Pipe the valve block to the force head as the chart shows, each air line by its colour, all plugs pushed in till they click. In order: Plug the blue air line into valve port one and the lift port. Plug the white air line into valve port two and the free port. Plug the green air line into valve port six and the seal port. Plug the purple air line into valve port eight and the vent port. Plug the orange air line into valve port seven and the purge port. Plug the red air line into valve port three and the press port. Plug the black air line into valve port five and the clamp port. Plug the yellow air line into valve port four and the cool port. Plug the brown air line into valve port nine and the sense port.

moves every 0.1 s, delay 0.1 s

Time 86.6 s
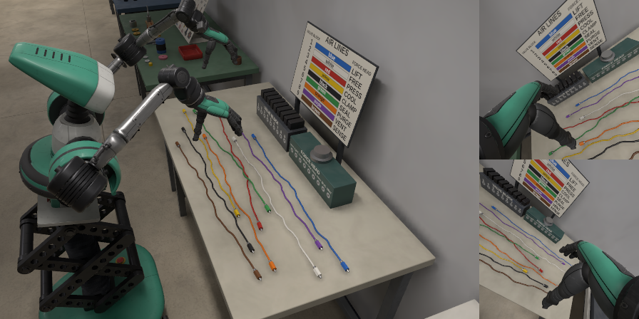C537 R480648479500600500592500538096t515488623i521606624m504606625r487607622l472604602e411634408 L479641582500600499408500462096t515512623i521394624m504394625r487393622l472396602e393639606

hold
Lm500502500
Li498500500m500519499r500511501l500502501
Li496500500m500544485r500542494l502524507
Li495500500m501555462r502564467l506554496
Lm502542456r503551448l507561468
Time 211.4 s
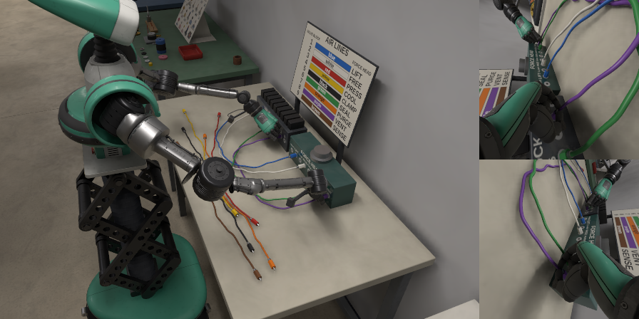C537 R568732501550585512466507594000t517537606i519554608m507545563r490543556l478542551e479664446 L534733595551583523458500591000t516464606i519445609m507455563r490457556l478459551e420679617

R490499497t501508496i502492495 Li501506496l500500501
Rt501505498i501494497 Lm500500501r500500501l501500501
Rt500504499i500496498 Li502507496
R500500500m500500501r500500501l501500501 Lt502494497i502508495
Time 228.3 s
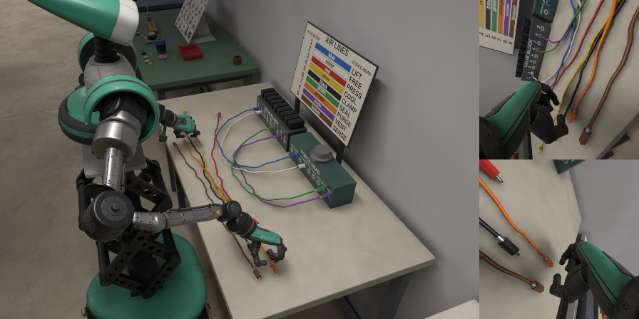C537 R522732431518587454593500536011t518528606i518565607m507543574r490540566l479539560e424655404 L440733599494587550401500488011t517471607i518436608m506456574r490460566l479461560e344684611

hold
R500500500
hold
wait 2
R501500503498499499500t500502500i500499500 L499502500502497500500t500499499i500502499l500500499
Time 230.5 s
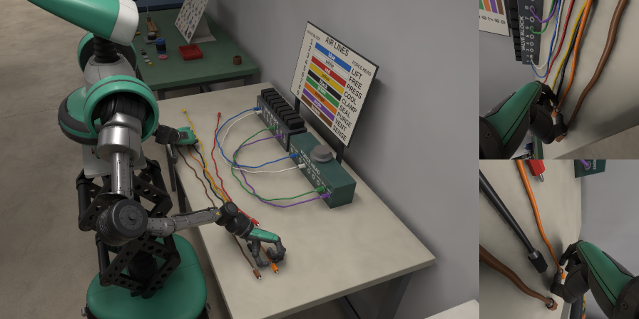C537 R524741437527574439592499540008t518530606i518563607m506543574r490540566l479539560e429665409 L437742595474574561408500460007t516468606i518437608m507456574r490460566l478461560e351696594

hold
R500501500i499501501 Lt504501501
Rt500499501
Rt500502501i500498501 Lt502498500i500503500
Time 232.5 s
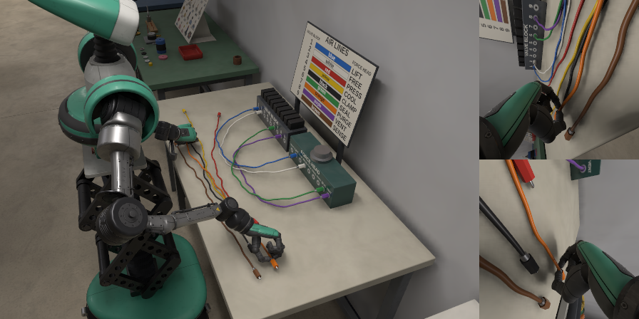C537 R524735440529575440590499543000t517535606i519556608m507543567r490540560l479540554e430662408 L441735596479575563405500468000t517465607i519445608m507456567r490460560l479461554e352696596

R514485537501487500500r500501498l500501498 L520486523499515500500t501496498i501505498m500500497r500499498l500499498
R517490542502484501500m500501498 L520491527498517500500t500497499i500502499e501483539
R518492543502482501500t501504498 L522493526498518500500t500496499i500503499m500499498l500499499
R515494535502485501500t501505498i501495498r499501499l500501499 L519495519498515500500t501495498i501504498m500499498r499499499l500499499
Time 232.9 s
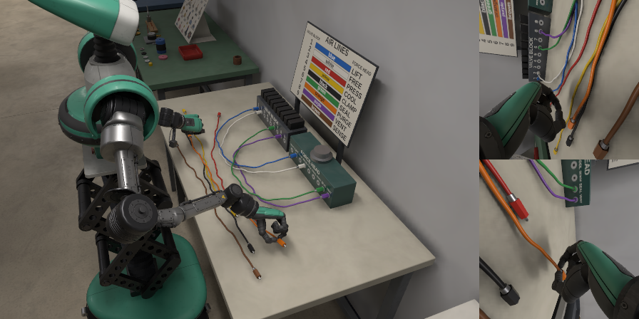C537 R531729457540576449579499561000t517535606i519556608m507544564r490541558l479541552e437661409 L450731606493576565400499491000t517461605i519449606m507456564r490460558l479460552e353690611

R507497518t501506497i501494497m500501499 L510497509499508500500t501494498i501505498l500499499
R502499504501497500500t501507497i501493497r500501499 Lt501493497i501506497r500499499l500499499
R499500499t501506498i501494497m500500499r500501499 Li501506497r500499499
Rt500504498i500496498 Lt501496498i501504498m500499498r500499498l500499499
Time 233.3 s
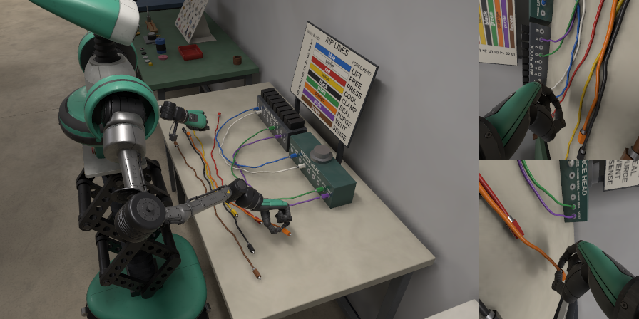C537 R533729461544576453574499567000t517535606i519555608m507545563r490542557l478541552e439662410 L453730609498577564400499498000t517460606i520450607m507455563r490458557l478458551e353688614

Lt501499500i500501500m500500499r500499499
Rm500500501 Lt500499500m500501502r500499501l501501502
Rt501505498r500500501l500500501 Lt500499499m500501504r500500503
Li500501499m500501504r500501503l501501503
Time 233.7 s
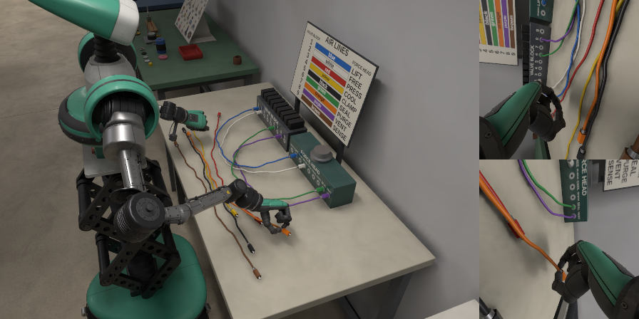C537 R533729462544576453574499567000t517535606i519555608m507545564r490542557l478541552e439662410 L453730609498577564400499498000t517461606i520449608m507456564r490458557l479459552e353688614

Lm500500503r500501503l500501502
Lm500500502
Lm500500502l500500501
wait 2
L497500501499497500500t500499499
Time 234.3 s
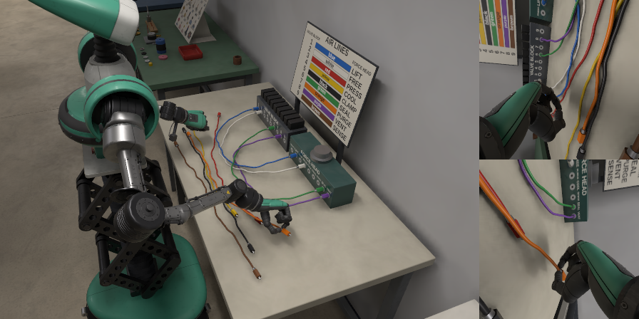C537 R533729461544576453574499567000t517535606i519555608m507545564r490542558l478541552e439662410 L453730609498577564400499498000t517461606i520449607m507456568r490459560l478459554e353688614

L493501502497494500500t500503500i499496500m500500502r500500502l500500502
L489502503496491499500t500508502i498489501m500500505l501502503
L486503504495489499500t500510502i498486501m499500506l500501503
L484503505494487499500t500508502m500501504r500500502
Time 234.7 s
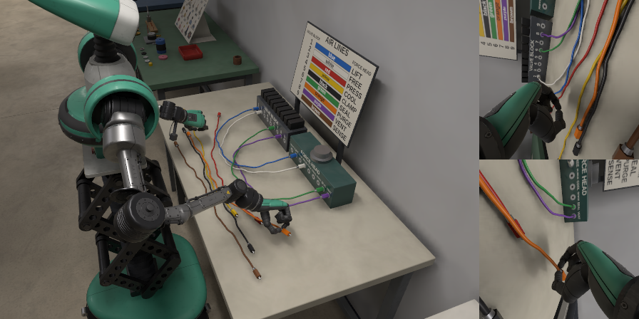C537 R533729461544576453574499567000t517535606i519555608m507545564r490542558l478541552e439662410 L449731610493579560401500488002t517466607i519442608m507456571r490459562l479461557e350688612

L483503504493486499500t500504500m500500502l500500502
L484503504494486499500t500501499r500500502
L486503504495488498500r500500502
L489502503496491499500l500500501
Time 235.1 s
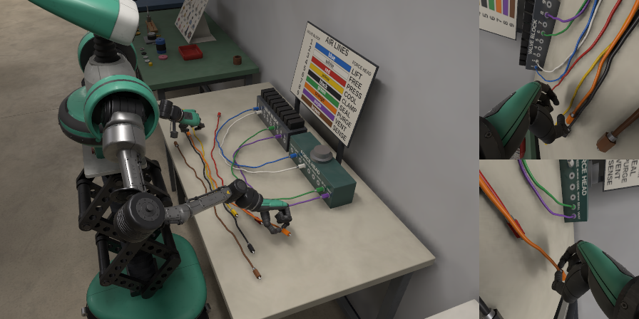C537 R533729461544576453574498567000t517535606i519555608m507545564r490542558l478541552e439662410 L442733611483585550405500469011t517471607i518434608m506456574r490459564l478461559e346687608

L493501503497494499500r500501501
L497500501r500501501
L499500500500499500500
Ll501500500
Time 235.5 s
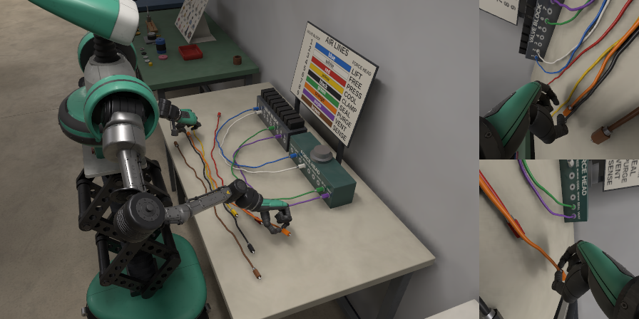C537 R533729461544576453574499567000t517535606i519555608m507545564r490542558l478541552e439662410 L439733611481587546407500463011t517471606i518434608m506456574r490460566l478461559e345687607

hold
hold
L505500493500503500500t500504500i499496500
L511500485500506500500t500499500i500502500
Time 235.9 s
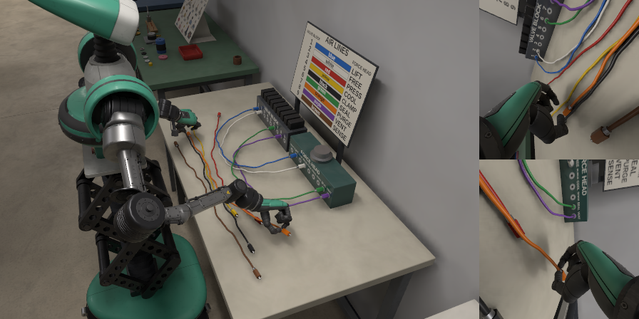C537 R533729461544576453574499567000t517535606i519555608m507545564r490542558l478541552e439662410 L440733610482587546407500464012t517472606i518434608m506456574r490460566l479461559e345688607

L513504483500506500500t500497499i500504499m500500499
L511509486500505500500t500498500i500503500m499500500
L506515492t500498499i500502499
L502518497t500500501i500499500
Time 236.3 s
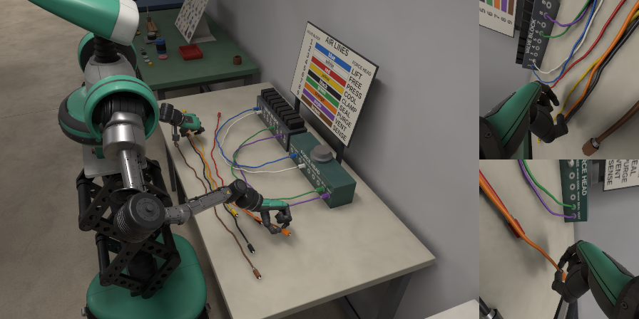C537 R533729461544576453574499567000t517535606i519555608m507545564r490542558l478541552e439662410 L444737605485586548405500470009t517470606i518436608m506456574r490460566l479461559e349691605

L500517500
L500515500
L500509500m501500500e500499503
Lt502500500i500501500
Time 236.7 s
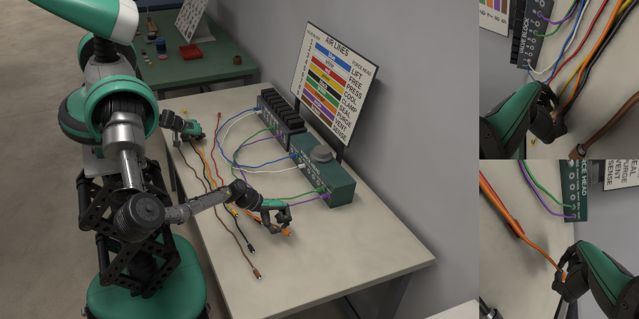C537 R533729461544576453574498567000t517535606i519555608m507545564r490542558l478541552e439662410 L444742605485587548405500470009t515470606i518435608m506456574r490460566l479461559e349691604

Li500501500
Lt503501501
Lt504501502
Lt503501502i500503500
Lt502501501i500505500
L499504501i501505500
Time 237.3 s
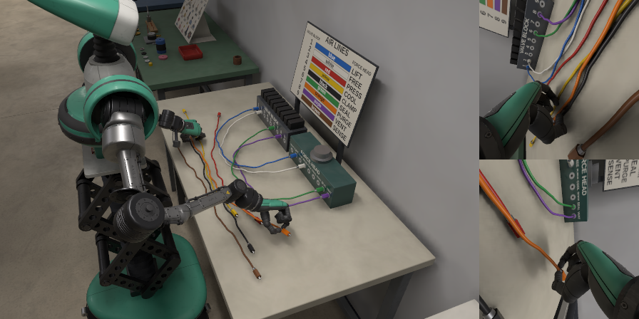C537 R533729461544576453574498567000t517535606i519555608m507545564r490542558l478541552e439662410 L445742605485587548404500471008t515470605i518437608m507456574r490460566l479461559e349691605

Li501505500
Li501505500
Li501506499
Li501506499
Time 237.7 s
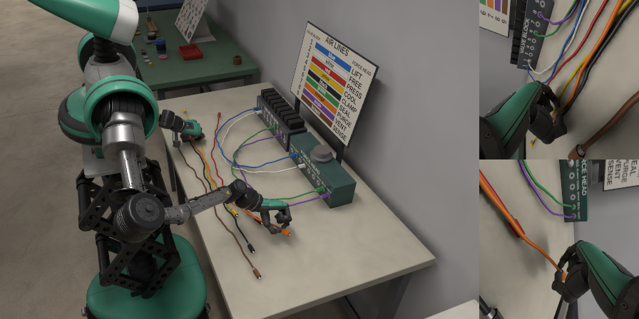C537 R533729461544576453574498567000t517535606i519555608m507545564r490542558l478541552e439662410 L445742605486587548404500470006t516470605i518441608m507456574r490460566l479461559e349691605

Li501506499
Li501505500
Li501505500
Lt502498501i500502499
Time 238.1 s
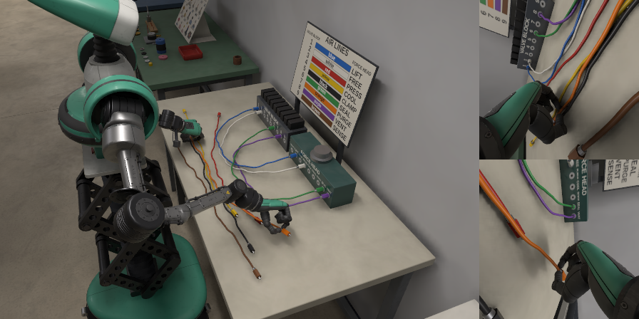C537 R533729461544576453574498567000t517535606i519555608m507545564r490542558l478541552e439662410 L445742605486587548404501470004t516470605i519446609m507456574r490460566l479461559e349691605

Lt502499501i500500499
Lt502498501i500501499
Lt502499500i501504499m500500499r500500499
Lt502496499i501507497m500500497r500500497l500500497
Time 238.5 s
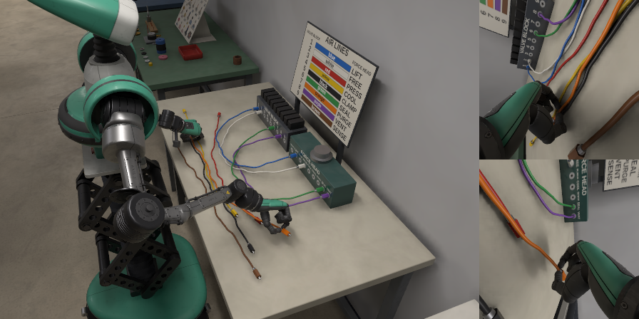C537 R533729461544576453574498567000t517535606i519555608m507545564r490542558l478541552e439662410 L445742605486587548404500470002t516468605i519446608m507456574r490460566l479461559e349691605

Lt501502501i500504500m499500500r500500501l500500501
Lt502500501i500501500r500500501l500500501
Lt502497500i501503499m499500500r499500500l500499500
Lt502497502i500499501m500500501r500500501l500500501
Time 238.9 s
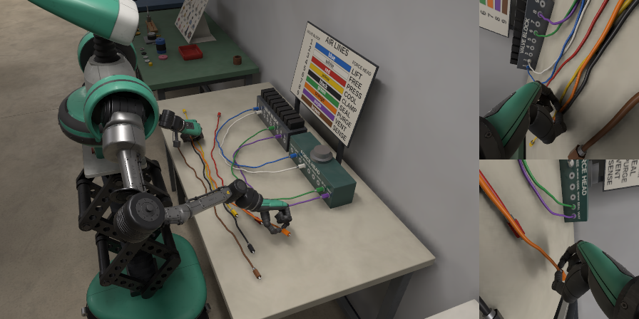C537 R533729461544576453574498567000t517535606i519555608m507545564r490542558l478541552e439662410 L445742605486587548404500470000t516466605i519449607m506457573r490460566l479461559e349691605

Lt501500501i500501500r500500501l500501500
Lt501497499i500505498m500500499r500500499l500500499
Lt502494498i501508496m500500497r500500497l501500497
hold
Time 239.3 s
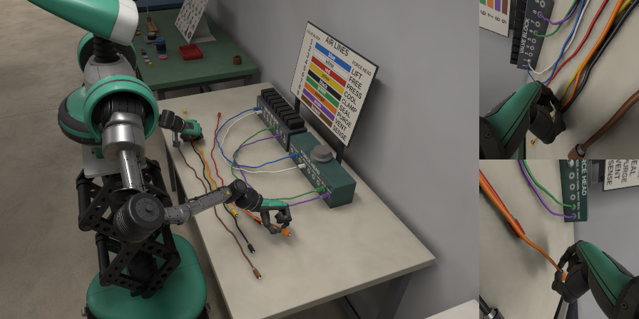C537 R533729461544576453574498567000t517535606i519555608m507545564r490542558l478541552e439662410 L445742605486587548404500470000t516465605i519449607m506457572r490460564l479461558e349691605

Lt502493498i501508496m500500497r500500497l501499497
Lt502493497m500500497r500500497
Lm500500497l500500498
Lm500500497r500500497l500500498
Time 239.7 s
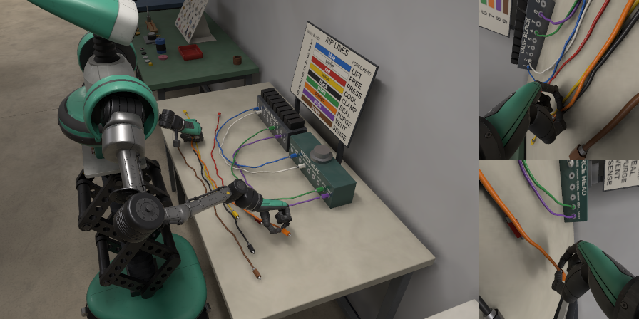C537 R533729461544576453574498567000t517535606i519555608m507545564r490542558l478541552e439662410 L445741605486587548405501470000t518465605i524451607m506457569r490460561l479460555e349691605

L498506499500501501500t501492497m500500497l500500498
Lm500500497r500499497l500499498
Lm500500497l500499498
L498505499m500499498r500499498l500499498
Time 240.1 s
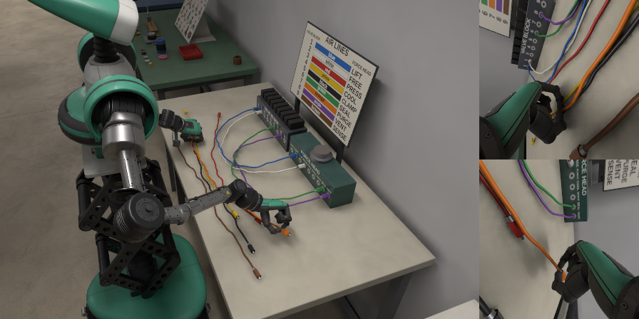C537 R533729461544576453574498567000t517535606i519555608m507545564r490542558l478541552e439662410 L445741605486587548404501471000t518465605i524451607m506457565r490459558l479459553e349690605

L495500497m500499498
L491492495r499499499l500499499
L482491493m500499499
L473495490r499499499
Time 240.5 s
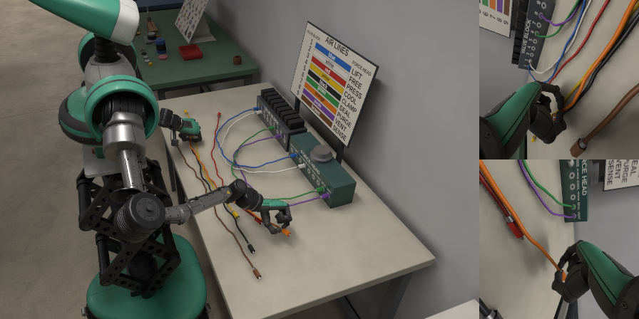C537 R533729461544576453574499567000t517535606i519555608m507545564r490542558l478541552e439662410 L442739604486587548404500471000t518465606i524451607m506456563r490459557l478458551e347690605

L475503490r500498499
L485510494
L495509498i497507495
L498506499
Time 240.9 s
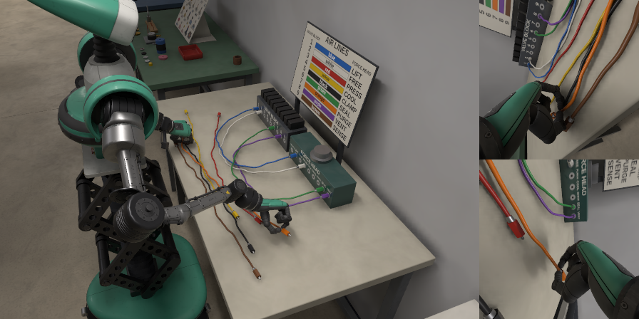C537 R533729461544576453574498567000t517535607i519555608m507545564r490542558l478541552e439661410 L434741600486587548404501471000t517464606i523450608m506455563r490457556l478458551e341685605

Li498508495
hold
Lt503492497
hold
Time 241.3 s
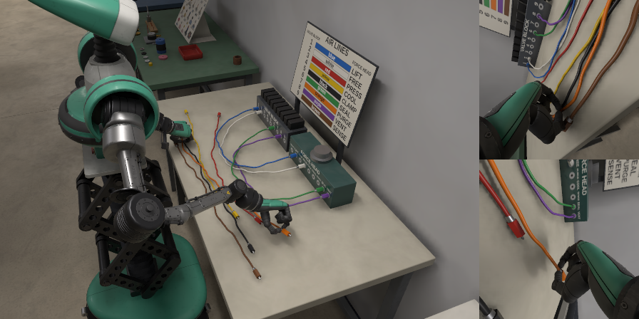C537 R533729461544576453574498567000t518535607i519555608m507545564r490542558l478541552e439662410 L434741600486587548404500471000t516464606i520449608m506455563r490457556l478458551e341686605

hold
L499502501
L500500500t502495498i501505495m500500502r500501501l500501501
L500499500t501504500i499493499m500501505r500501502
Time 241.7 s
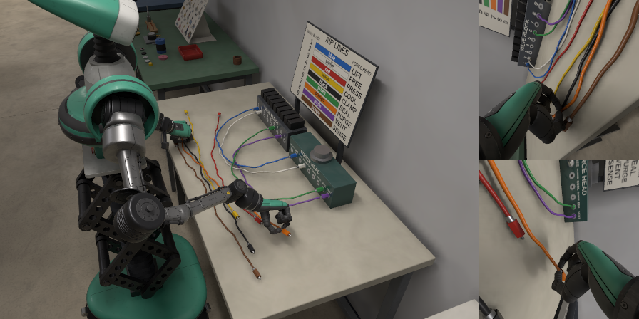C537 R533729461544576453574498567000t518535607i519555608m507545564r490542558l478541552e439662410 L434741600485587548404500471000t516464606i520449608m506455563r490457556l478458551e341686605

Lt500512501i497482500m500502510r500504506l501503505
Lt500514501i497479500m500501509r500502506l501502505
L500499500t501513501i498485500m500500505
Lt501510501m500500503r500500502l500500502
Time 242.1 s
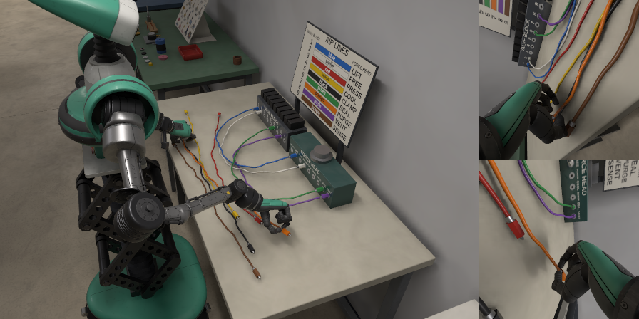C537 R533729461544576453574498567000t517535607i519555608m507545564r490542558l478541552e439662410 L434740600485587548404500471019t516476606i517429608m506456573r490460562l479461556e341686605

L500497501t501507500i500499500r500500502l500500502
L499490501m500500501r500500502
L498482504500499500500t500498500i500503500r500500503l501500502
L492483514500496500500t500490500i500505500
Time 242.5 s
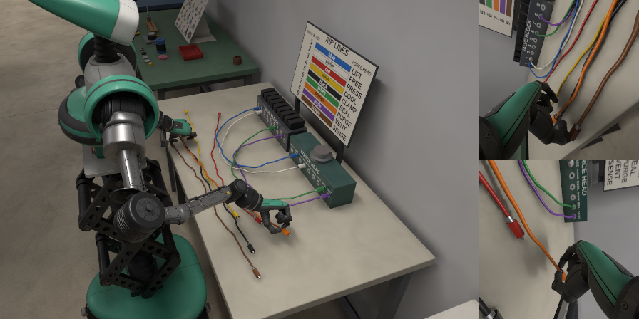C537 R533729461544576453574499567000t517535607i519555608m507545564r490542558l478541552e439662410 L434736601485587548404500471025t517482606i517428608m506457574r490460565l478461558e340685605

L487489524500493500500t500489500e491485513
L486495525500493500500i501505500l500500501
L490498520500494500500t500502499i501503499l500499500
L495499510t500504500i500502500l500500501
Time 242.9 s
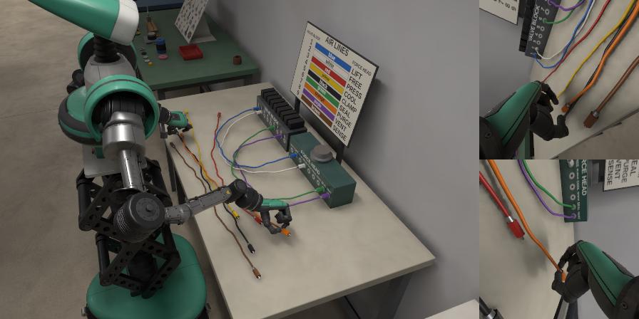C537 R533729462544576453574499567000t517535607i519555608m507545564r490542558l478541552e439662410 L429733610481587546407500462012t517473606i518434607m506457574r490460566l479461559e336679610

L498499503t501500500
hold
L500500500t500496500
Lt500498499i501504499m500500499r500500499l500500499
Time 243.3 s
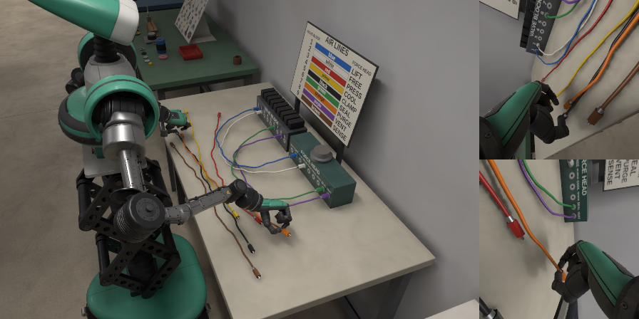C537 R533729461544576453574498567000t517535607i519555608m507545564r490542558l478541552e439662410 L428733610481587546408500461012t518473606i517434608m506457574r490460566l479461560e336679610

Lt500498500i500501500m500499500r500499500
Lt500498499i500502499m500500499r500500499
Lt500500501i500498500m500500501r500500501
L501500499t499503500i499496500
L505500494500502500500t499505501i499495501
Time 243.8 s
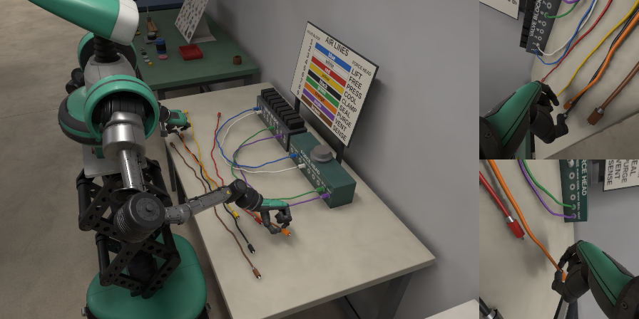C537 R533729461544576453574498567000t517535607i519555608m507545564r490542558l478541552e439662410 L428733610481587546408500461011t517471606i518435607m506456574r490460566l479461559e336679610

L509500489501505500500
L514500483501509500500t500502500
L516501481500510500500t501497500i501503500
L513505484500508500500t500498499i500502499r500500499
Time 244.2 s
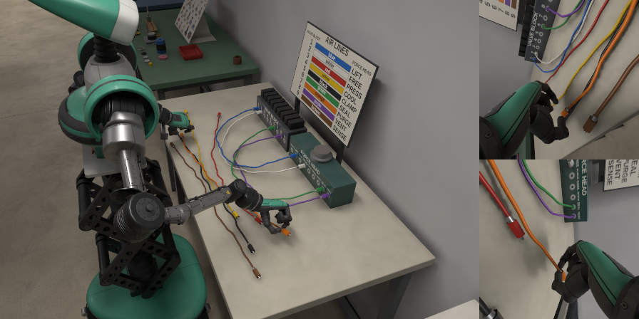C537 R533729461544576453574499567000t517535607i519555608m507545564r490542558l478541552e439662410 L434734604485586548404500471016t517475607i517432608m506456574r490460567l479461559e340683609

L508511490500505500500t501495498i501504498m500500498r500500498l500500499
Rt499505498m500500501 L504515495t500497500i500503500m500500499r500500499l500500501
L501517498t500499500i500502500l501500500
L500516500t500501501i500501501m500500501r500500501l501500501
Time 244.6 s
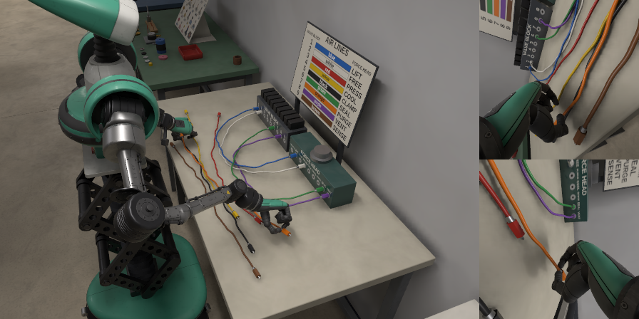C537 R533729461544576453574499567000t517535606i519556608m507545564r490542558l478541552e439662410 L436738601487586549403500476010t517471606i518435607m506457573r490460565l478461559e342685607

Rt501504498 L500513500t500501500i500501500
L500507500t501497499i501504499m500500499r500500499l500500499
Lt500499500i500501500m500500501r499500500l499500500
Lt500497499i500503499m500500499r500500499l500500499
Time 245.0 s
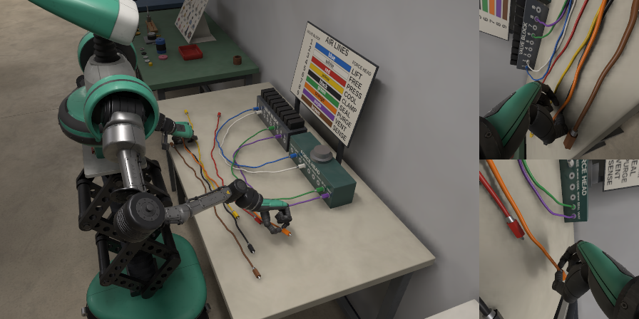C537 R533729461544576453574498567000t517535606i519556608m507545565r490542558l478541552e439662410 L436743602488586549403500475008t518470606i518438607m506457573r490460565l479461559e342686606

Lt500496499i500503499m500500497r500500497l501500497
hold
Lt501494498i501505498m500500497r500500497
Lt501494498i501506498m500500497r500500497l500500498
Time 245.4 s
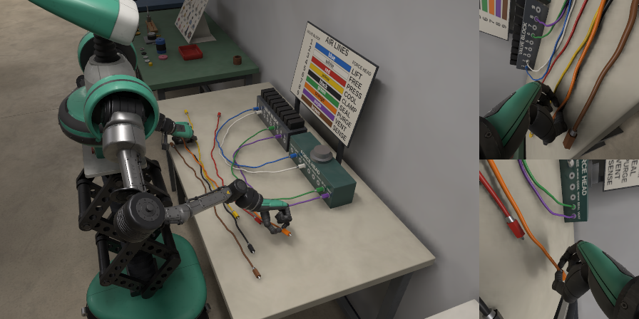C537 R533729461544576453574499567000t517535606i519556608m507545565r490542558l478541552e439662410 L436743601488586549403500475003t518466605i518440606m506457570r490460563l479461556e342685606

Lm500500497l500500498
Lt500496499i500504499m500500497r500500497l500499498
L500500500t500499500i500502501m500500497r500499497l501499498
Lt500500501i500500501m500500497l500499498
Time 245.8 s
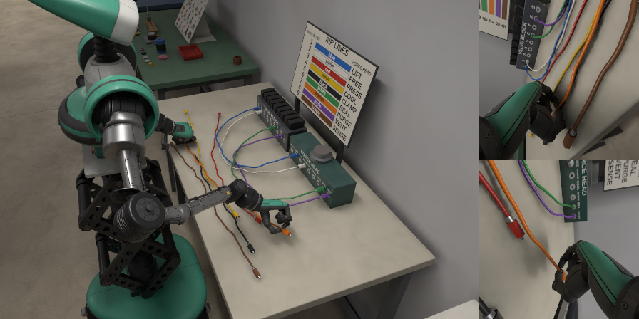C537 R533729461544576453574498567000t517535606i519556608m507545565r490542558l478541552e439662410 L436743601488586549403500475000t518462604i519444605m506457566r490460559l479460554e342685606

Li500501501m500499498
Lt500498500i500502500r500499499l500499499
L499500501t500496499i500504499m500499499l500499499
L498493504t500495499i501504499m500499499r500499499
L496486508t500495498i501505498r499499499l500499499e497491512
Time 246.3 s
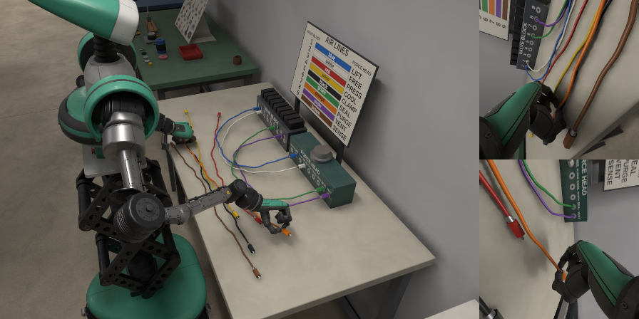C537 R533729461544576453574499567000t517535606i519556608m507545565r490542558l478541552e439662410 L436742602488586549403500476000t518462605i519444606m506456564r490459557l478459552e341685607

L492488519t500497499i500503499
L486496529t500498500i500502500r499499499
Rt500505498i501495497 L483501536t500498499i500503499r500499500
Ri501494497m500500499r500500499 L482502539t500497499i501504499
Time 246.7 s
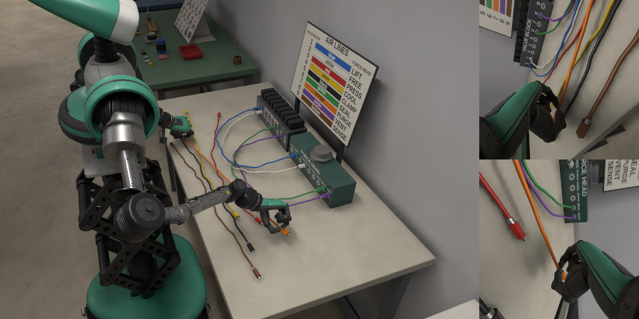C537 R532729463544577454574498567000t520535606i519556608m507545565r490542558l478541552e439662410 L432739609488587548403500476000t520461605i519443606m506455563r490458556l478458551e337676615

Rt498506498i501493498l501500499 L481502542t497498500i501506499
Rt497507497m500500498r500501498 L482503539t497498500r500499499
Rt496508497i501492498l500500499 L485508532t496499501i501508498
Rt496509497i501492498 L489514525t495499501
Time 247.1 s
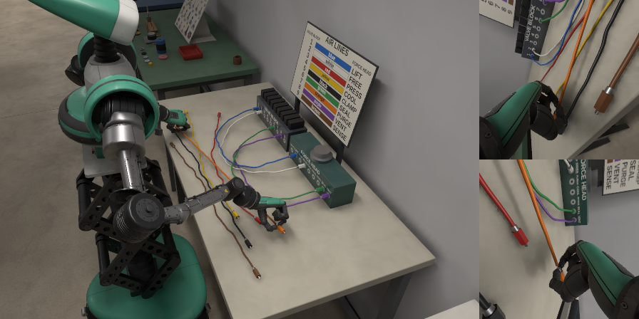C537 R530729465544578455573498568000t523536605i519555605m507545563r490543556l479541551e439663410 L427738621489587548403501477000t524456601i519442606m506455563r490457556l478458551e334664623

L491513519
Li501510498m500500499
Lt493503504i501509498
Lt493502504i501510498
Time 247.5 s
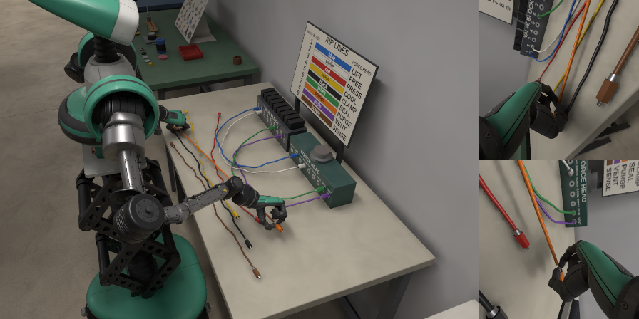C537 R530729466544578455574498568000t524536605i519555604m507545563r490543556l478541551e439663410 L427740623489587548403501477000t526454600i519441606m506455563r490457556l478458551e334664622

L493505514
L496503508501499501500t492508505i500504499m500501503r500501502l500501501e500495505
L499501502500499500500t492515507i499495501m500502507r500502505l501501503
L498501503500499500500t491522506i498488501m500500508r500504507l501502507
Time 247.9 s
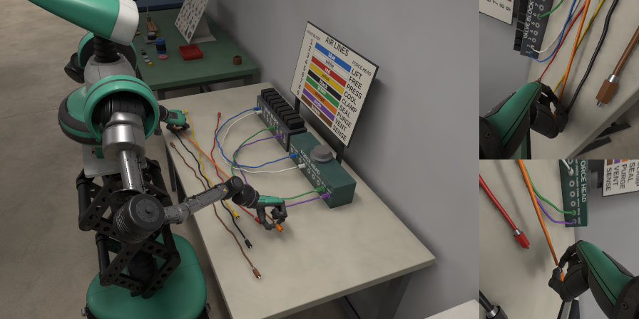C537 R530729465544577454574498567000t524536605i519555605m507545563r490543556l478541551e439663410 L427740622490587549402501478000t525455600i518440606m506456564r490457557l478459552e335665623

Lt493520505i499488501m500499507r500502507l501502506
L499500500t497513502i499492500m500500506
Rt498506497i501494497 Lt498509501r500499503l500501502
Rt499503498i501495498 L500498500t499507500l500500502
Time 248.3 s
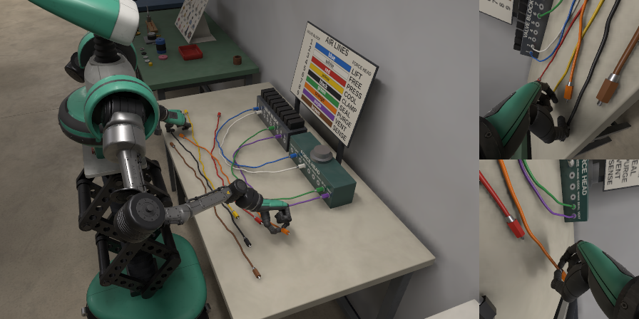C537 R533729461544576453574499567000t519536606i519555608m507545563r490543556l478541551e439662410 L426740623489587548403501477020t517477607i517428607m506456573r490460565l479461558e335664623

Rm500500501r500500501 L500496501t499505500r500500501
Rl501500501 L499488502t500501500
Rt499504498 L498481504500499500500t500498500i500502501
L491484515500497500500t502491500i501504501
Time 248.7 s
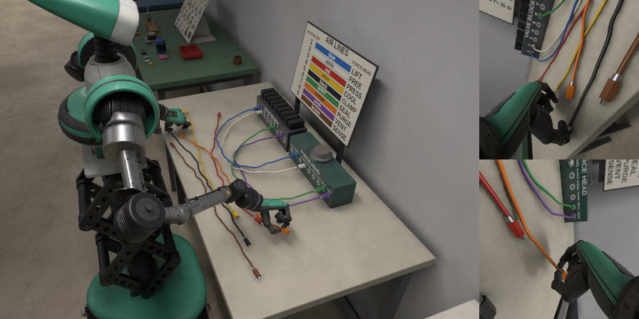C537 R533729461544576453574499567000t519535606i519555608m507545564r490543557l478541552e439662410 L426737624489587548403501477025t516482607i517428607m506457574r490460566l479461560e334661625

L486490527501496501500t502489500i501505500
L486495527501496501500i500505500e487485494
L490498520501497501500t500502499i500503499m500500499l500500499e486497487
L494500511t500504500i500502500m499500500e491502489
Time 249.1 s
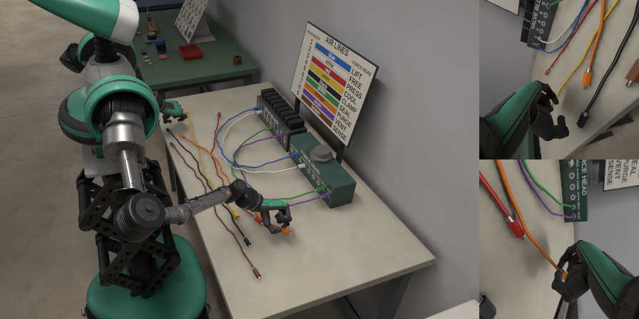C537 R533729462544576453574499567000t518536606i519555609m507545564r490543557l479541552e439662410 L421733633486587548404500472012t517472607i517434608m506457574r490460566l479461560e329654623

L498500504500499500500t500501500
Lt500497500
Lt500496500l500500501
Lt500498499i500503499m501500499l501500500
